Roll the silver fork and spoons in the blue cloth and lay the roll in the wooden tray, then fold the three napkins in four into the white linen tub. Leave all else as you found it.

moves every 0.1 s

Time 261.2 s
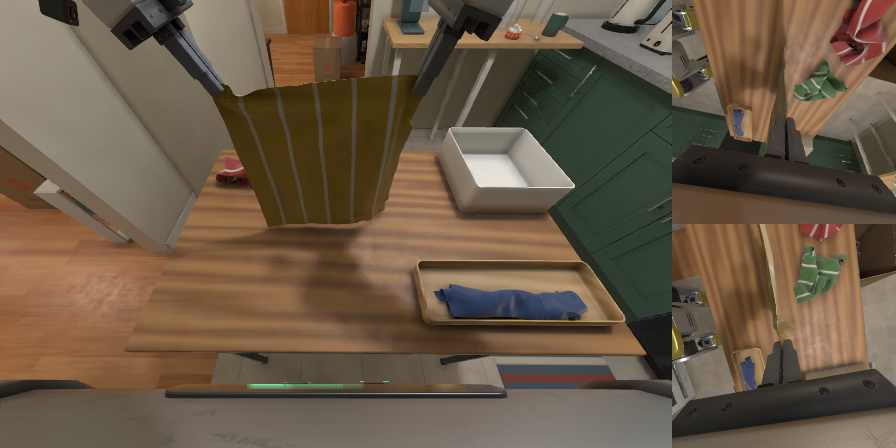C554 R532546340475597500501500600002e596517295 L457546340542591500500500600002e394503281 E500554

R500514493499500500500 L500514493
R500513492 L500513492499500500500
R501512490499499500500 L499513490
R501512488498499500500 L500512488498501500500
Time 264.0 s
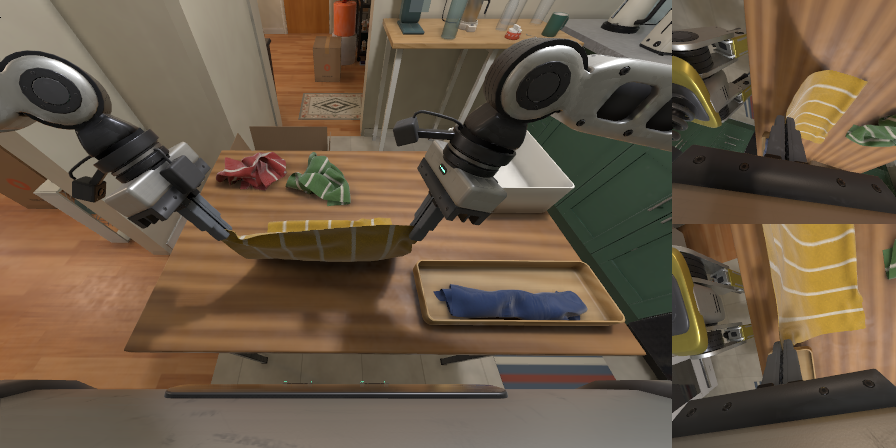C554 R532581297475595483496516599002e613534282 L456581298542589483508516598002e378518264 E500554

R500510487498500500500 L500509486498501500500e496508495
R500509487498499500500 L500510486498501500500e496509495
R500509486497499500500 L500510486498501500500e497509496
R500508487 L500508488498500500500
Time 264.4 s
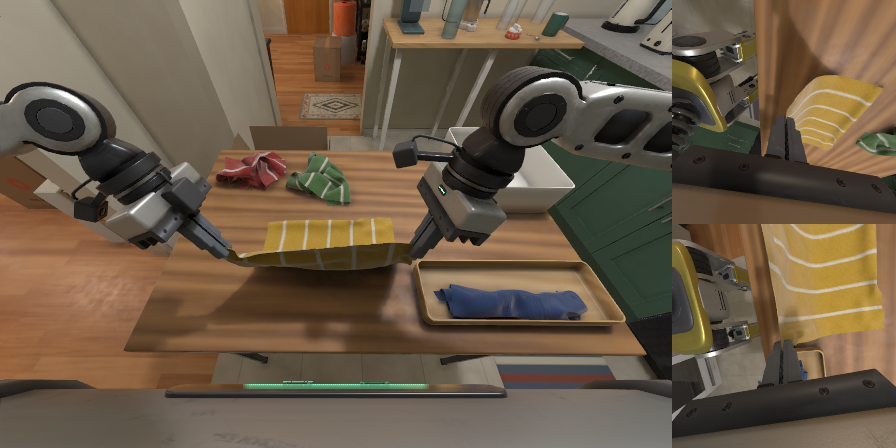C554 R532585292475595480495520598002e614536281 L456585292541589480509518598002e376522262 E500554

R500505492499500500500 L500505492
hold
hold
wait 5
R500501501 L500500501
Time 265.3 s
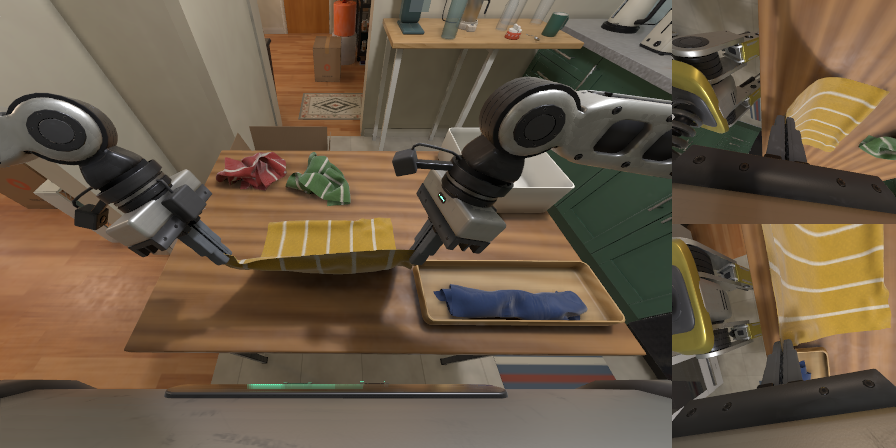C554 R532586290475595479495520598002e614536280 L456586291542589479509519598002e376522261 E500554

R500502507498500500500 L500502507499501500500
R501504513497499500500 L500504513497502500500
R501505516496499500500 L500505517496502500500
R500505516496499500500 L501505517497502500500
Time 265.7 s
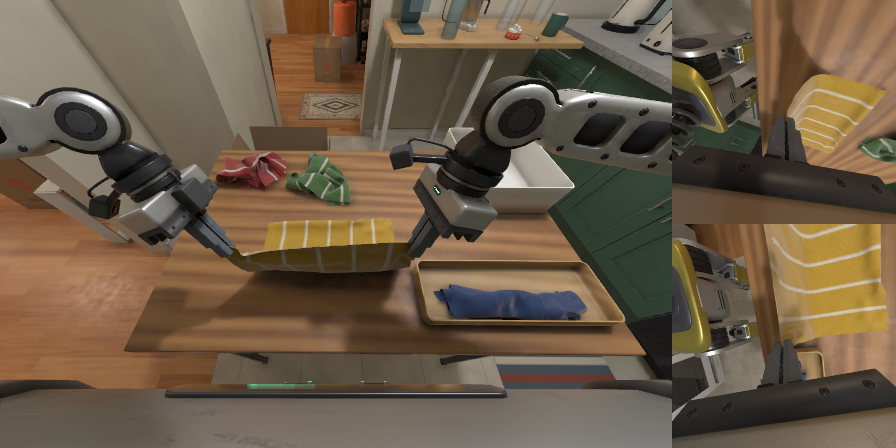C554 R532587295475594476494524597002e613537282 L457587296541588475511522597002e378522266 E500554

R500505515497500500500 L501505515497502500500
R501506516497500500500e493501507 L500506516497501500500
R501507516497499500500e492500508 L500507516497501500500
R500507516497499500500 L500507516497502500500
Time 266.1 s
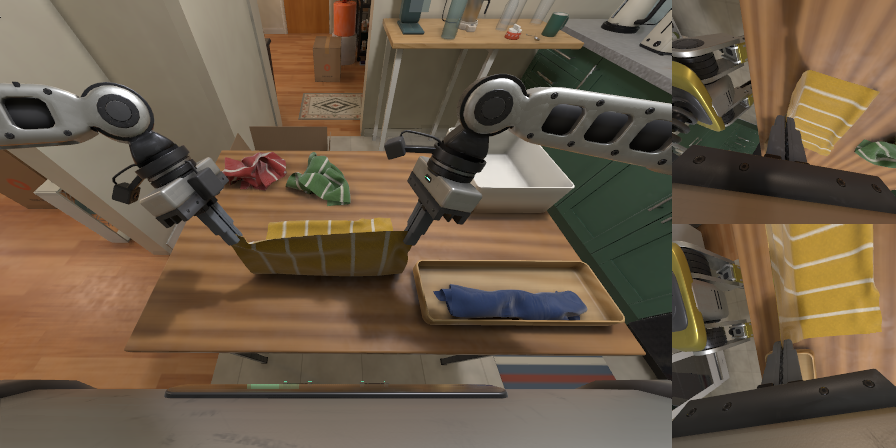C554 R532590302475592471493529596002e610538285 L457590302540586470513527595002e382522274 E500554

R500508516497499500500 L501507516497502500500
R501508517497499500500 L501508516497501500500
R501509518497499500500 L500509516498501501500
R501509518497500500500 L500509516498501500500
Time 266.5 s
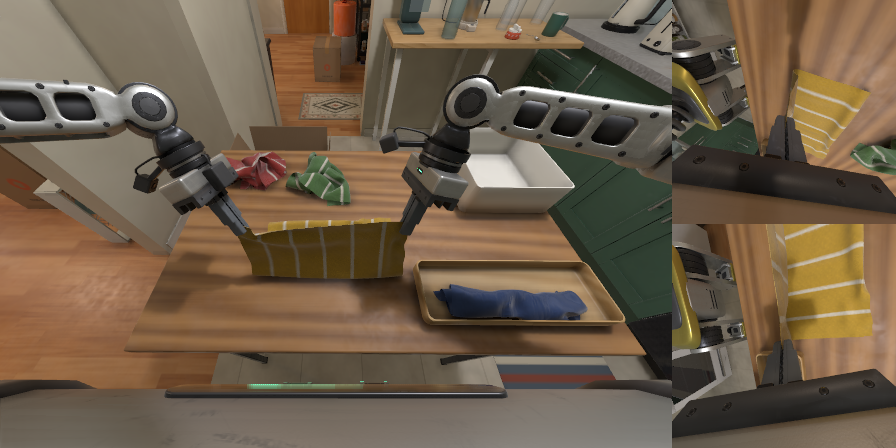C554 R532593309476591466491533594002e606540289 L457593309539585466515531594002e387523280 E500554

R501510517497500500500 L501510517497501500500
R501511517497499500500 L501511517497501500500e514502516
R501512518497499500500 L501511516497502500500
R500511517497499500500 L500511515497502500500
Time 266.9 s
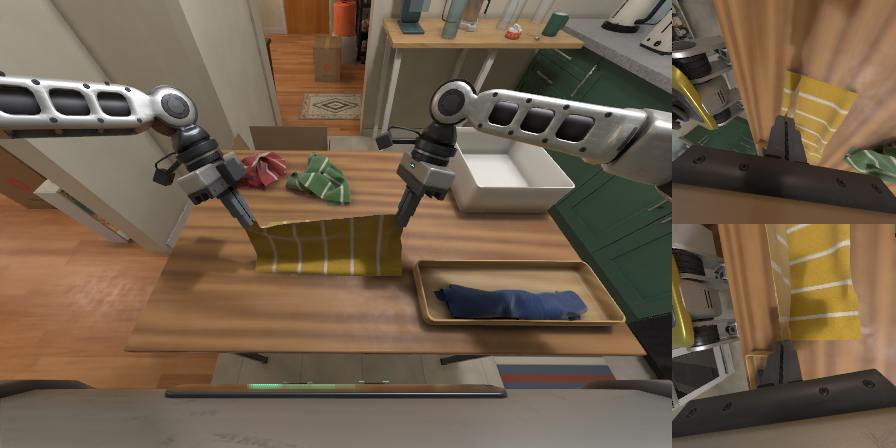C554 R533598317476589461491538592002e601543292 L457597317539584461517535592002e393524287 E500554

R500511515497499500500 L500512513497501500500
R501512514497499500500 L500512513498501500500
R501513514 L501512513498501500500
R501513514499500500500 L501513513
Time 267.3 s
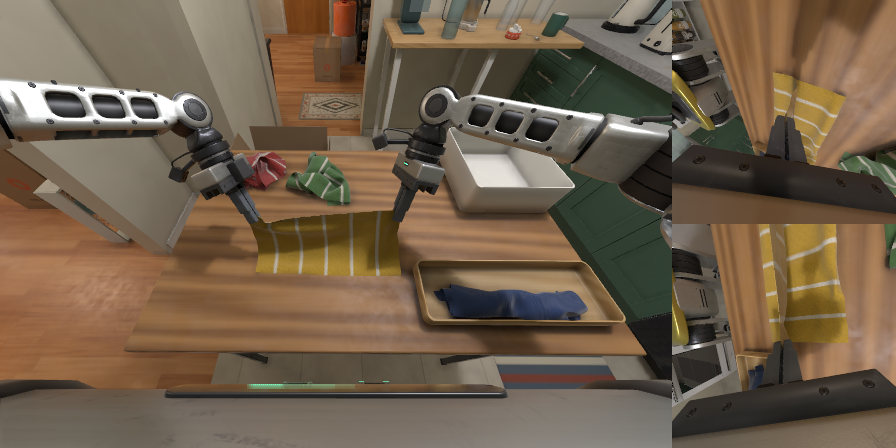C554 R533603323476587457489541590002e596545295 L458603322538582457519539590002e398528292 E500554

R501514513499500500500 L501514512499501501500
R501515512499500499500 L500515511499501501500
R501515512499500499500e486504507 L501516511499500500500
R501515512499500500500e487504506 L500516511499500500500
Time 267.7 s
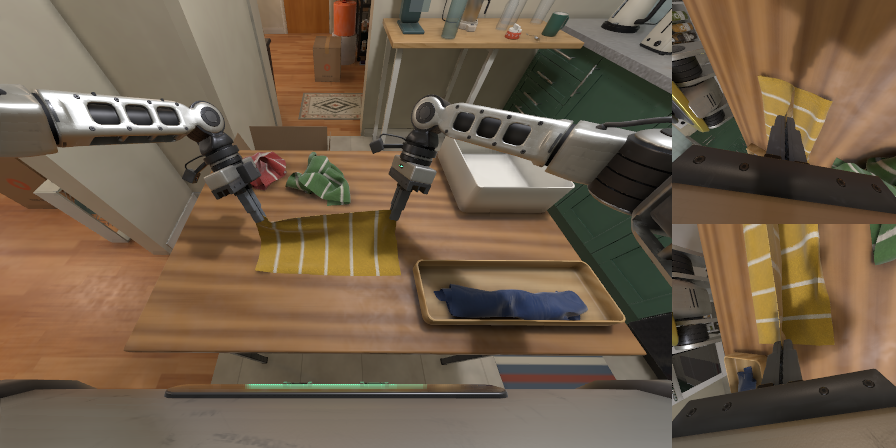C554 R534609329477587455489543590002e590548298 L458609327537581455519540589002e403533297 E500554

R501515511499500500500e487506505 L500515510499501500500
R501516509499499500500e486506506 L501515509499501500500
R500514508499499500500e487506504 L501514508
R500512508499500500500 L500513506499500500500
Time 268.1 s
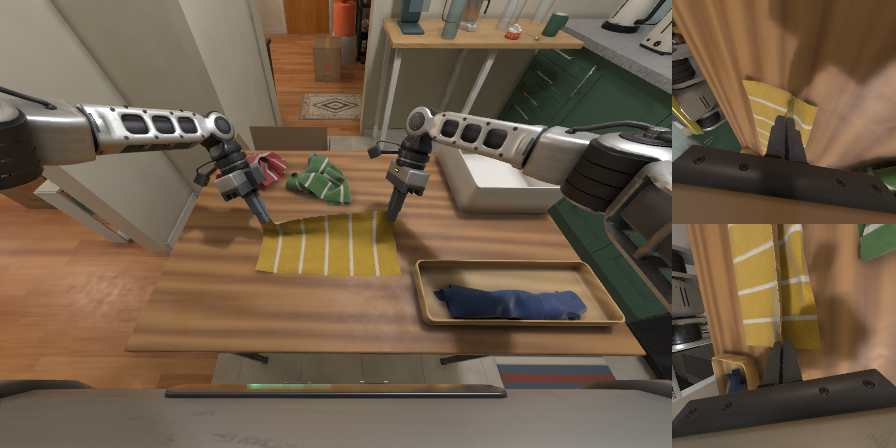C554 R534616333477586454488545589002e585551300 L458616331537580454520542589002e409538300 E500554

R500511506 L500511505
R500511505 L500511505
R500511505 L500510504
R500510505 L500510504
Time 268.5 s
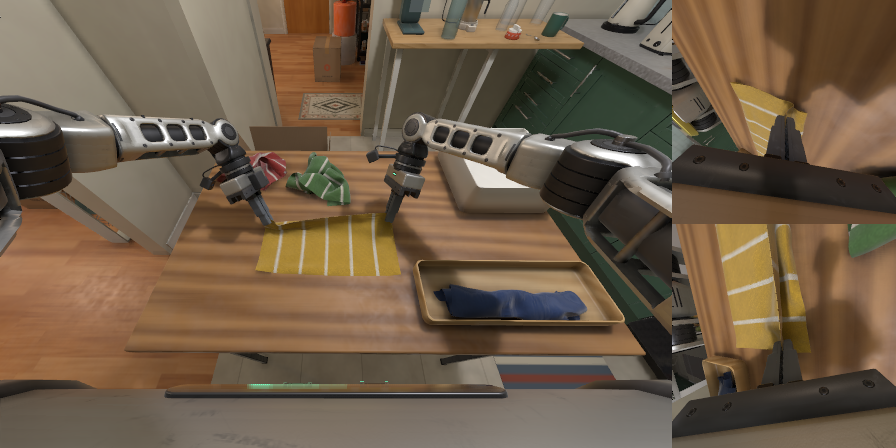C554 R534621336477585453489545588002e580554301 L458621333537580453520542588002e413542301 E500554

R500509504 L500509503
R500508502 L500508502
R500505501 L500505502
hold
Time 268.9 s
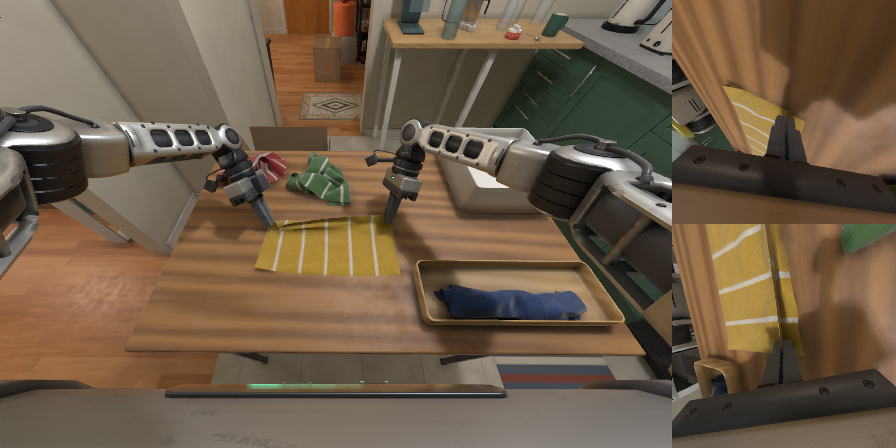C554 R534624337477585453489545588002e578555301 L458624335537580453520542588002e415545301 E500554

hold
hold
hold
R500500500499500498500 L499500500499501496500
R500500500498499496500 L499500500498501493500
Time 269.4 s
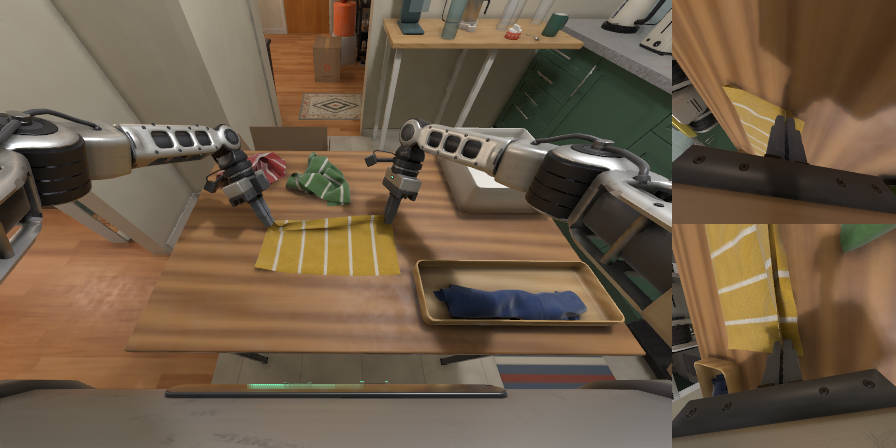C554 R534624337479585452489546588002e577555302 L458624335540578452523542588002e415546301 E500554

R500499500497499496500 L499500500498501491500
R500499500497500496500 L499500500499501491500
R501500500498500495500 L499499501499501491500
R500500500498499495500 L499500500498501491500
